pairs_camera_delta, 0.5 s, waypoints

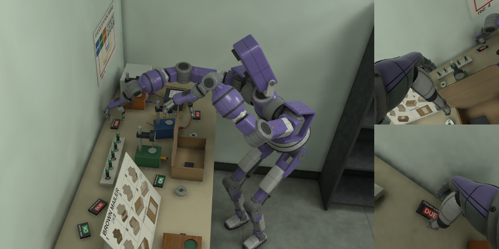R -389 -33 2219, -5 78 63, -100 -7 1, 62, tips 15 9 124, 21 85 125, 4 86 125, -13 86 122. L -36 -50 1779, -16 76 63, 99 13 10, 96, tips 15 12 123, 21 -106 124, 4 -106 125, -13 -107 122. Base. Camera 1425, 5 -78 -62

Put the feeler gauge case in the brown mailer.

R: position x=-6 y=+26 z=+24 rotation rx=+0.1 ry=-0.8 rz=-0.4 grip=+1 thumb thumb_x=+0 thumb_y=-1 thumb_z=+0 index index_x=+0 index_y=+0 index_z=+0 middle middle_x=+0 middle_y=+0 middle_z=+0 ring ring_x=+0 ring_y=+0 ring_z=+0 | L: position x=+1 y=+0 z=+0 | base forward=+0 left=+0 turn_left=+0.0
